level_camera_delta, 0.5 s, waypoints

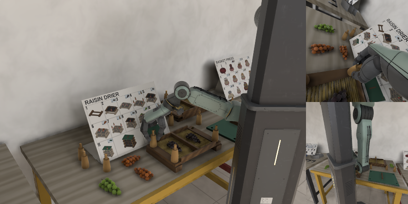R 9 692 1142, 0 100 0, -100 0 1, 20, tips 19 35 148, 31 74 150, 8 74 150, -13 52 67. Base. Camera 782, 0 41 91, 100 -1 0

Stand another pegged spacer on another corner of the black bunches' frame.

R499501500500500500502t500499500i500501500m500501500r500500500 B500500500
